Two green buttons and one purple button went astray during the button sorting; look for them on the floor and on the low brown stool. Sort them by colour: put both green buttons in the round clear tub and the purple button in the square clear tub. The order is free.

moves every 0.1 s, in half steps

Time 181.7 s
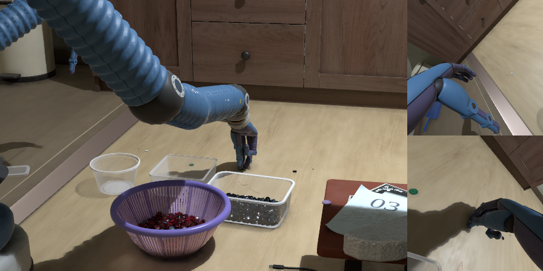C520 R523691701495599489544512589001t519556641i524574642m506571642r491532571e474598577 L412618721500600500472500404116t515527639i523389642m506389642r489388637e316606624

Rt498497500i498501500
Rt498488503i498501501
R500490498i498501501
R502486502500500502500
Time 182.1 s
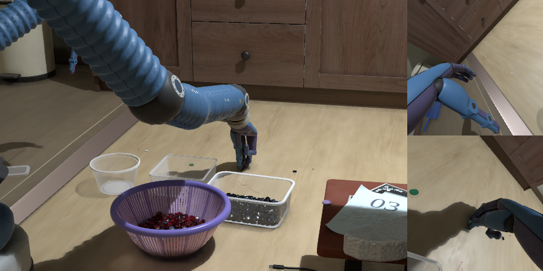C520 R522691701495599489544512589009t517549642i522574643m506571642r491532571e474598576 L412618721500600500472500404116t515527639i523389642m506389642r489388637e316606624

R507486518497500504500i500499500
R510488531497500505500i502499499
R511496529497500504500t500499500
R509502518
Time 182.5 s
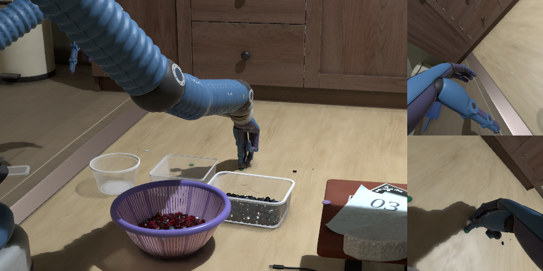C520 R524690706492599487544515589010t517547643i523574642m506571642r491532571e474593585 L412618721500600500472500404116t515527639i523389642m506389642r489388637e317606624

R502500509
R500496502500500500500
hold
hold
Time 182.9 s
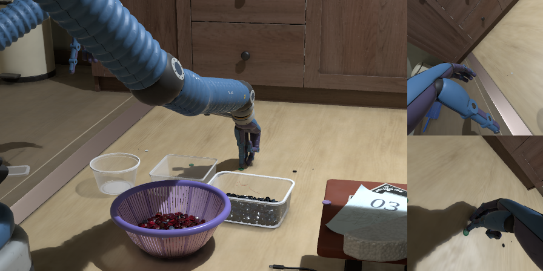C520 R525691707491599487544516589011t517546643i523574642m506571642r491532571e474592587 L412618721500600500472500404116t515527639i523389642m506389642r489388637e316606624

Rt498486501i500491500m500492500
Rt498483501i502492502m500492502
Ri502492502m500491502
R500494500i500491501m500490500
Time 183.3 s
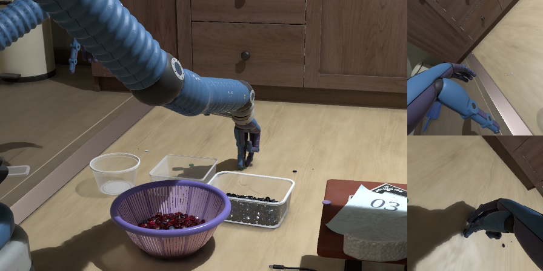C520 R525691707491599487544516589017t515531644i525564644m506561644r491532571e474592587 L412618721500600500472500404116t515527639i523389642m506389642r489388637e316606624

Ri499490500m500489498
Ri498488498
Ri499493498
hold
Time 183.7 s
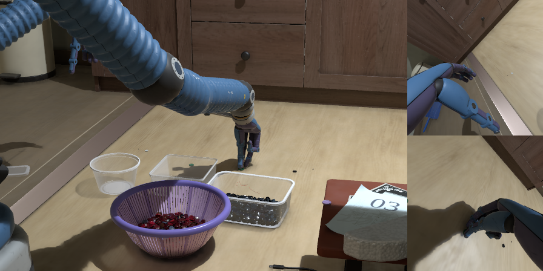C520 R525691707491599487544516589007t515531644i523552642m506552642r491532571e474591588 L412618721500600500472500404116t515527639i523389642m506389642r489388637e317606624

hold
Rt500496500
hold
Ri500501500
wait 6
R500496500
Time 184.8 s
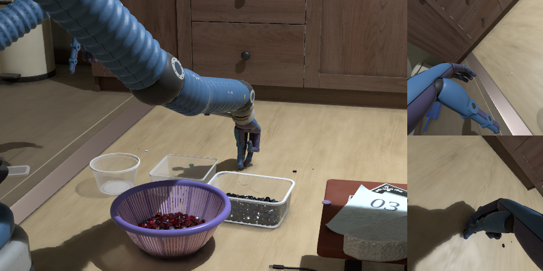C520 R525691707491599487544516589009t515528644i523552642m506552642r491532571e474591588 L412618721500600500472500404116t515527639i523389642m506389642r489388637e317606624

R500498500
R500498500
hold
Rt500498500
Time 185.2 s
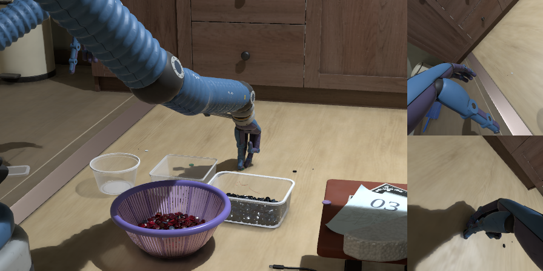C520 R525692707491599486544516589010t515528644i523552642m506552642r491532571e474591588 L412618721500600500472500404116t515527639i523389642m506389642r489388637e316606624

Rt499497500
hold
Rt500499500
Rt500501500
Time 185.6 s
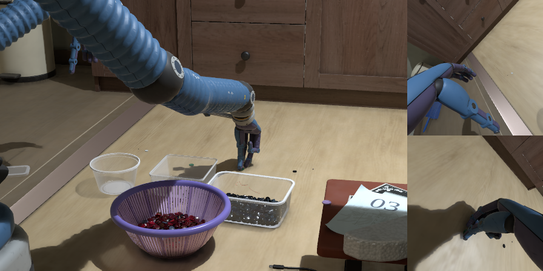C520 R525692707491599487544516589012t514525644i523552642m506552642r491532571e474591588 L412618721500600500472500404116t515527639i523389642m506389642r489388637e316606624

hold
hold
R498494498
hold
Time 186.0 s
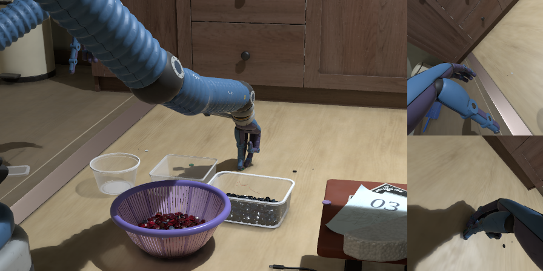C520 R525692707491599487544516589011t515526644i523552642m506552642r491532571e474591588 L412618721500600500472500404116t515527639i523389642m506389642r489388637e316606624

R498496498
hold
hold
hold
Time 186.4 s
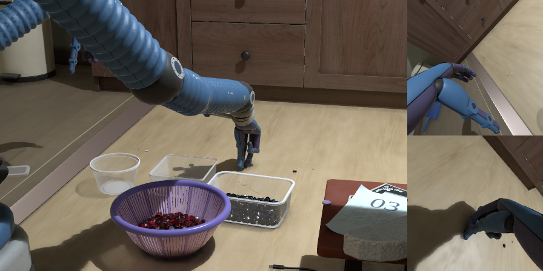C520 R525692707491599487544516589011t515526644i523552642m506552642r491532571e474591588 L412618721500600500472500404116t515527639i523389642m506389642r489388637e316606624

hold
hold
hold
hold
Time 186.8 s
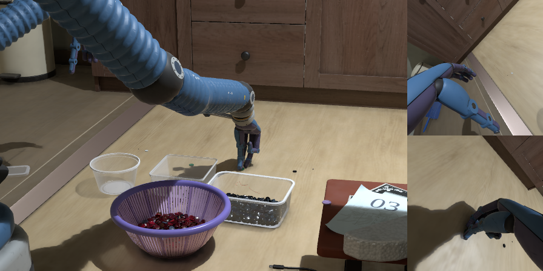C520 R525692707491599487544516589011t515526644i523552642m506552642r491532571e474591588 L412618721500600500472500404116t515527639i523389642m506389642r489388637e316606624

hold
hold
hold
hold
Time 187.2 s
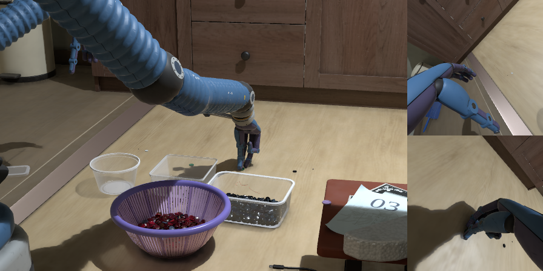C520 R525692707491599487544516589011t515526644i523552642m506552642r491532571e474591588 L412618721500600500472500404116t515527639i523389642m506389642r489388637e316606624

hold
hold
hold
hold
